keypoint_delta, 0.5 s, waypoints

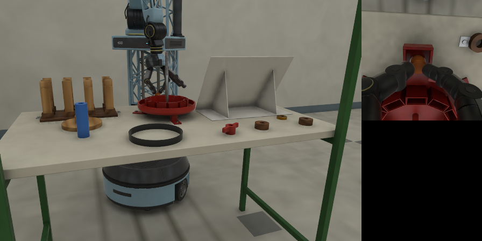R -108 232 1365, 4 100 2, 94 -5 34, 10, tips 0 -23 176, 30 123 159, 0 10 177, -30 125 157. Base. Camera 1063, 0 28 96, 100 -2 0

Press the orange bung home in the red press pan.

R501497498485500495513499505t500499500i500503498m500517501r500500501
